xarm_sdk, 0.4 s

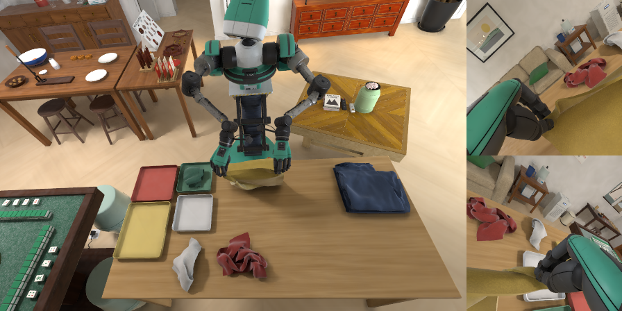R 707 -149 236, 16 -7 -99, 89 -42 17, 0, tips 16 44 124, 22 48 125, 4 52 127, -13 47 122, -28 49 110. L 701 94 236, 34 -5 -94, -93 13 -34, 2, tips 15 -38 125, 18 -55 127, 4 -55 126, -13 -47 122, -28 -49 109. Base. Camera 1280 -20 1108, -61 -8 -79, -1 100 -9
right.set_servo_cartesian([706.7, -149.4, 235.8, 170.1, 0.0, 65.0])
right.set_gripper_position(0)
right.move_thumb(16.0, 44.0, 124.0)
right.move_index(22.2, 47.8, 124.6)
right.move_middle(3.9, 52.3, 127.3)
right.move_ring(-12.7, 46.9, 121.7)
right.move_little(-28.1, 49.1, 109.5)
left.set_servo_cartesian([701.2, 93.9, 235.7, -159.8, 0.2, -98.1])
left.set_gripper_position(18)
left.move_thumb(15.2, -37.8, 125.0)
left.move_index(18.0, -55.1, 126.7)
left.move_middle(4.2, -54.6, 126.5)
left.move_ring(-12.8, -46.8, 122.2)
left.move_little(-27.9, -49.4, 109.3)
base.move(0.0, 0.0, 0.0)

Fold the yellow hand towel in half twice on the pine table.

right.set_servo_cartesian([693.8, -145.3, 230.0, 170.1, 0.0, 66.0])
right.move_thumb(17.7, 65.2, 114.6)
right.move_index(20.0, 37.9, 119.8)
right.move_middle(4.8, 41.5, 121.7)
right.move_ring(-12.7, 46.8, 121.7)
right.move_little(-28.0, 49.1, 109.5)
left.set_servo_cartesian([684.4, 97.9, 230.9, -160.3, 0.3, -97.6])
left.set_gripper_position(0)
left.move_thumb(17.9, -64.5, 113.9)
left.move_index(19.4, -36.2, 119.2)
left.move_middle(4.6, -46.3, 122.6)
left.move_ring(-12.7, -47.2, 121.9)
left.move_little(-27.8, -50.1, 109.3)
base.move(-0.2, 0.0, 0.0)
